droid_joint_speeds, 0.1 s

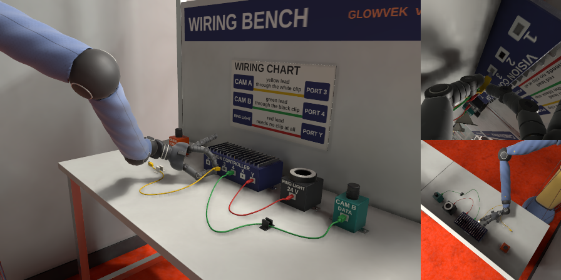R joints 57 47 -108 85 42 -70 53, 903 -500 57, 78 -54 -32, 53 30 79, 65, tips 0 -23 177, 15 127 155, -15 2 171. Torso joints 929. Base. Camera 86 -1428 518, 63 73 -28, 76 -65 1

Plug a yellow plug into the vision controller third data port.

[-0.07, 0.00, 0.20, -0.03, -0.26, 0.03, 0.05, 0.65, 0.000, 0.016, 0.001, 0.000, 0.000, 0.000, 0.000, 0.000, 0.000, 0.000, 0.000, 0.000, 0.00]
